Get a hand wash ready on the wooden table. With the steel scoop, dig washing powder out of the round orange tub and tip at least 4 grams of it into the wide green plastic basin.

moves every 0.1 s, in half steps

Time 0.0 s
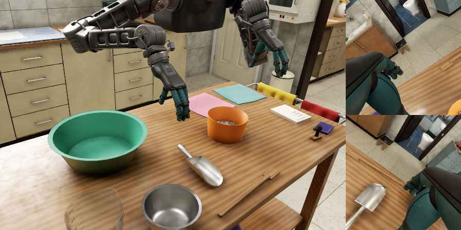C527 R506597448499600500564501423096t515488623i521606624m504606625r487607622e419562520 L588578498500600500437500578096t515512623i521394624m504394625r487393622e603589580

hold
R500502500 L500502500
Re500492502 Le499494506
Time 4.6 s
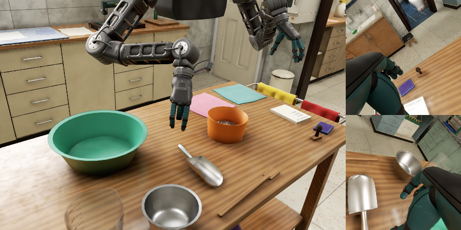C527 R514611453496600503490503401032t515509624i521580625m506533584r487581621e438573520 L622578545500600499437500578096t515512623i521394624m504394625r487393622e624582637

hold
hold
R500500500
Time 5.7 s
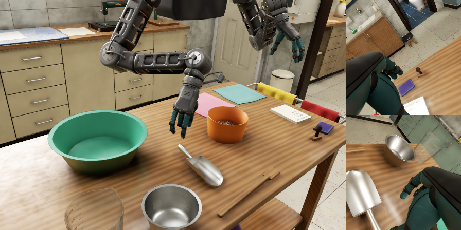C527 R517619454495600505462503408032t515509624i521580625m506533584r487581621e450581521 L622578545500600499437500578096t515512623i521394624m504394625r487393622e624582637

R515534508500536502500
R515538508502536504500
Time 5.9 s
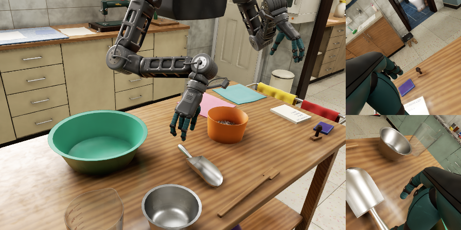C527 R519623455495600506447502415032t515509624i521580625m506533584r487581621e456584522 L622578545500600499437500578096t515512623i521394624m504394625r487393622e624582637

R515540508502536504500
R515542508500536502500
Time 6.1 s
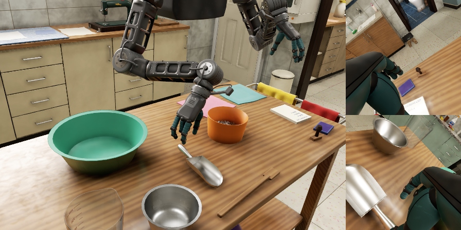C527 R521628456495600507437502422032t515509624i521580625m506533584r487581621e462586523 L622578545500600499437500578096t515512623i521394624m504394625r487393622e624582637

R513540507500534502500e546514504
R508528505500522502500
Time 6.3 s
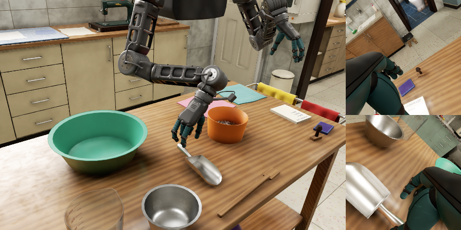C527 R522632457495600507428501430032t515509624i521580625m506533584r487581621e467588524 L622578545500600500437500578096t515512623i521394624m504394625r487393622e624582637

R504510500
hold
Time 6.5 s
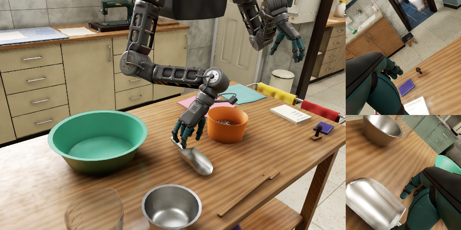C527 R522632457495600507427501431032t515509624i521580625m506533584r487581621e469588524 L622578545500600499437500578096t515512623i521394624m504394625r487393622e624582637

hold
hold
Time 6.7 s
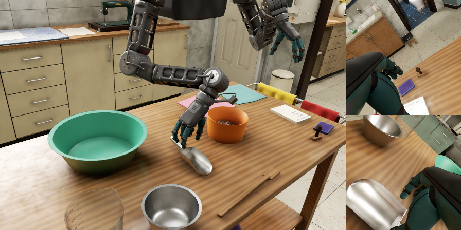C527 R522632457495600507427501431032t515509624i521580625m506533584r487581621e469588524 L622578545500600499437500578096t515512623i521394624m504394625r487393622e624582637

R498500504
R493502511
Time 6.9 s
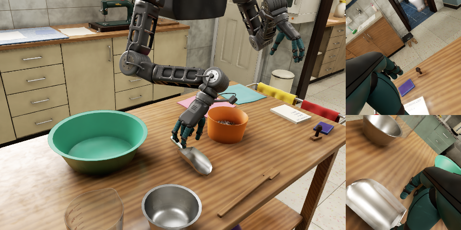C527 R522632457495600507427501431032t515509624i521580625m506533584r487581621e468588524 L622578545500600499437500578096t515512623i521394624m504394625r487393622e624582637

R485506529
R478510544
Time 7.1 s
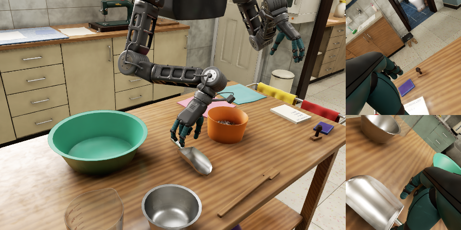C527 R521632459495600507427501431032t515509624i521580625m506533584r487581621e467589526 L622578545500600499437500578096t515512623i521394624m504394625r487393622e624582637

R473516552500500498500
R475522546
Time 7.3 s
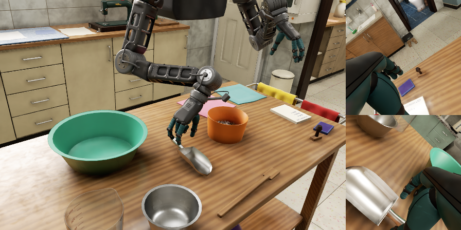C527 R517634466496600507427502431032t515509624i521580625m506533584r487581621e463589530 L622578545499600499437500578096t515512623i521394624m504394625r487393622e624582637

R483532528
R495540514
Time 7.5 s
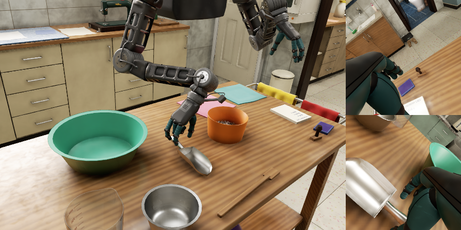C527 R516637468496600507427502431032t515509624i521580625m506533584r487581621e461589533 L622578545499600499437500578096t515512623i521394624m504394625r487393622e624582637

R500546504
R500544502e502500500
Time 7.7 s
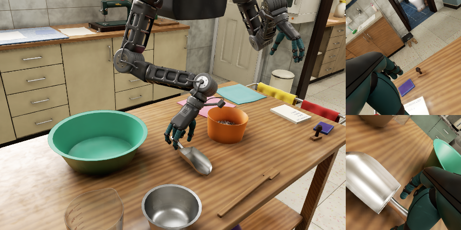C527 R516641469496600507427502431032t515509624i521580625m506533584r487581621e461589534 L622578545500600499437500578096t515512623i521394624m504394625r487393622e624582637

R500530500
hold
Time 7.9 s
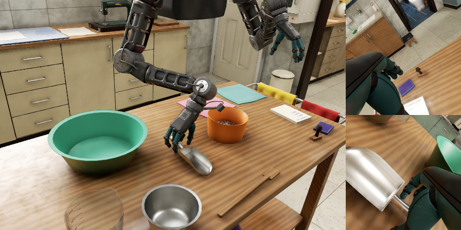C527 R516645469495600507427502431032t515509624i521580625m506533584r487581621e461589534 L622578545500600499437500578096t515512623i521394624m504394625r487393622e624582637

hold
hold
Rt500513500i500493500r500492500
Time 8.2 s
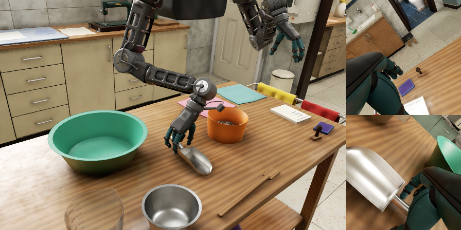C527 R516645469496600507427502431032t515509624i521580625m506533584r487581621e461589534 L622578545500600499437500578096t515512623i521394624m504394625r487393622e624582637

Rt497516501i501494501r498494502
Rt498520500i502487498r498494502
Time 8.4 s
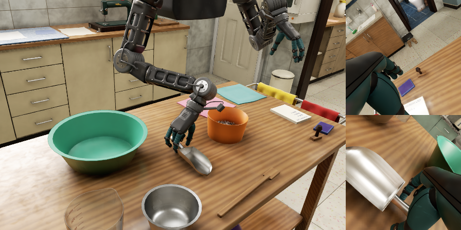C527 R516645469496600507427502431020t515519625i521576626m506533584r487575622e461589534 L622578545500600499437500578096t515512623i521394624m504394625r487393622e624582637

Rt500519498i501487497r499494502
Rt503521497i500487497r500493501
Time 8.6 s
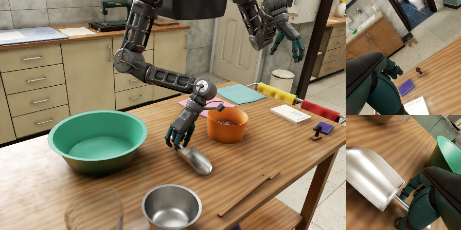C527 R516645469496600507427502431005t514530625i523567624m506533584r485573623e461589534 L622578545500600499437500578096t515512623i521394624m504394625r487393622e624582637

Rt503519496i499488496r501492500
Rt503519495i499488495r501491499
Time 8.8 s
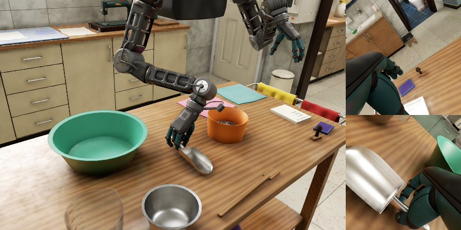C527 R516645469496600507427502431000t515538624i522564624m506534584r486568624e461589534 L622578545500600499437500578096t515512623i521394624m504394625r487393622e624582637

Rt503521493i499488496r501491499
Rt503523490r501491498
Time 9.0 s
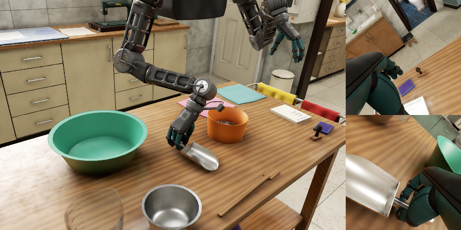C527 R516645469496600507427502431000t517542623i522560622m506534584r486564624e461589534 L622578545500600499437500578096t515512623i521394624m504394625r487393622e624582637

Rt502525488m500498501r501490498
Rt501527486r502490497
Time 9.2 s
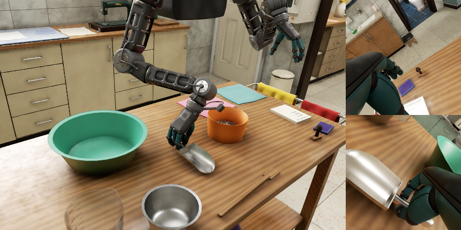C527 R516645469496600507427502431000t519546622i522562623m506533583r486561623e461589534 L622578545500600499437500578096t515512623i521394624m504394625r487393622e624582637

Rt499527484m501498502
R500498500
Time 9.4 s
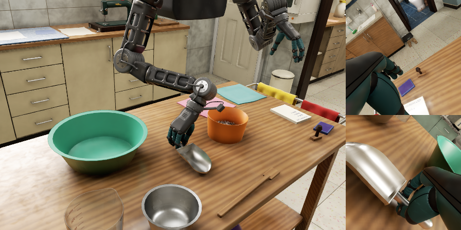C527 R516645469496600507427502431000t519549621i522563623m506532583r487560624e461589534 L622578545500600499437500578096t515512623i521394624m504394625r487393622e624582637

R500496500
R500492500
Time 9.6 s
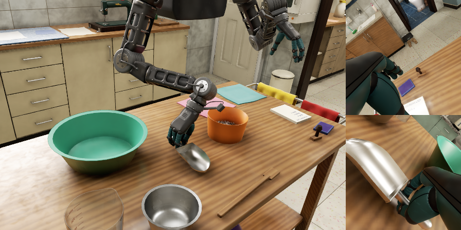C527 R516645469496600507427502431000t520550620i522564623m506531583r487560624e461589534 L622578545500600499437500578096t515512623i521394624m504394625r487393622e624582637

R500480500502502500500t495497501m499503502
R502464500504504498500t492496502m499504504
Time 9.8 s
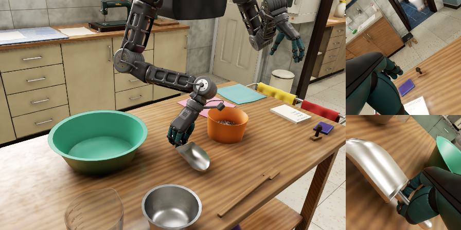C527 R516644469495600508427502431000t519549621i522563623m506532583r487560624e461589534 L622578545500600499437500578096t515512623i521394624m504394625r487393622e624582637

R504448500504504498500t490495502m499505505
R506436501504500500500t490499500i499492497m500505506
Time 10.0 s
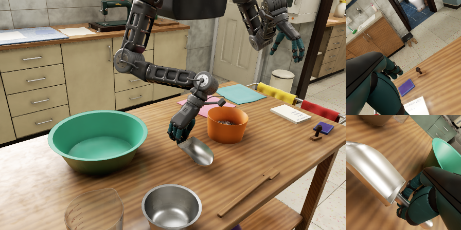C527 R516640469496600509426504433000t516545623i522560622m505532582r487559623e461589533 L622578545500600499437500578096t515512623i521394624m504394625r487393622e624582637

R506432505504490502500t493502499i499494498m501505508r501493497
R503434506502480502500t496506498m502504509
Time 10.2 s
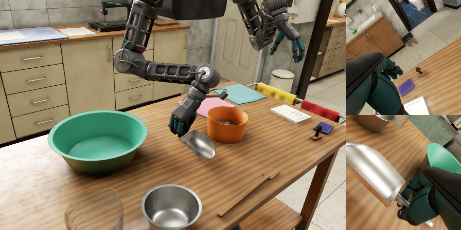C527 R517631469496599511428504431000t513544623i522559622m504533581r488559623e461589532 L622578545500600499437500578096t515512623i521394624m504394625r487393622e624582637

R501440510502468502500e466484479
R503444512502462504500e460480476
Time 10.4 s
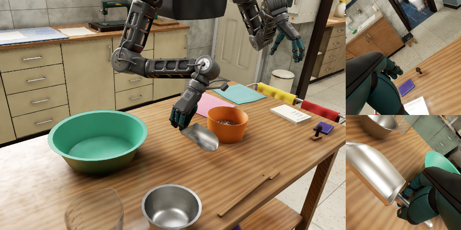C527 R517627470494599511433504426000t514544623i522560623m505533582r488559623e458587530 L622578545500600499437500578096t515512623i521394624m504394625r487393622e624582637

R505444511500460504500
R505446511500460504500
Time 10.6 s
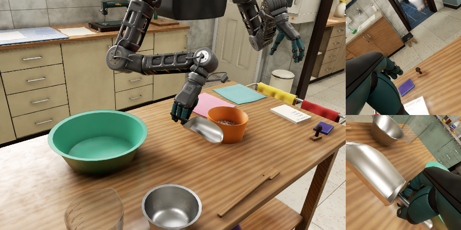C527 R517620471491599510447503415000t515544623i522560623m506533582r488559623e454585527 L622578545499600499437500578096t515512623i521394624m504394625r487393622e624582637

R507454511500460504500
R509464511500460504500
